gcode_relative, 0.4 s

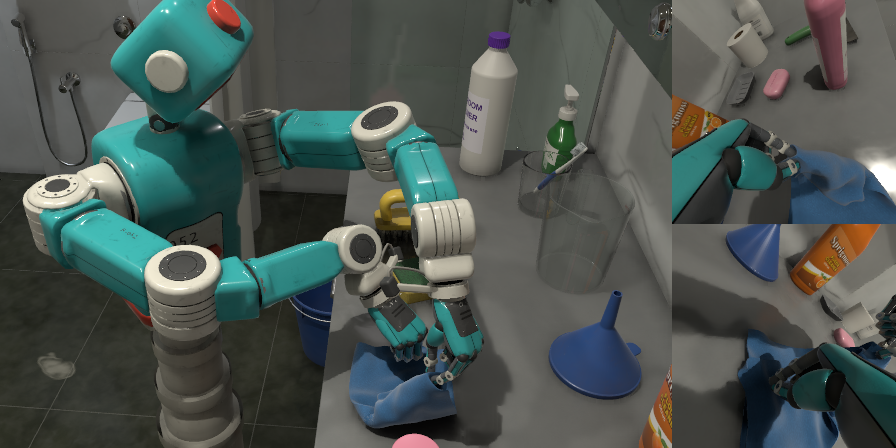R 390 129 22, -1 12 -99, 99 11 0, 0, tips 6 30 81, 12 31 82, 4 29 48, -7 26 42, -14 26 38. L 480 71 98, -19 -27 -94, -98 0 20, 0, tips 8 -26 81, 11 -36 82, 4 -30 42, -6 -28 37, -14 -28 34. Camera 789 -336 654, -62 53 -58, 65 76 1

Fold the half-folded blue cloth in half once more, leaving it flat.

T1 G91 G1 X0.0 Y0.0 Z0.0 A0.0 B0.0 C0.0 S19.1
T1 M100 (thumb) -1.4 -29.6 4.9
T1 M100 (index) -3.9 30.4 5.6
T1 M100 (middle) 0.2 -0.1 1.2
T1 M100 (ring) 0.0 0.1 1.4
T1 M100 (little) -0.4 -0.2 1.3
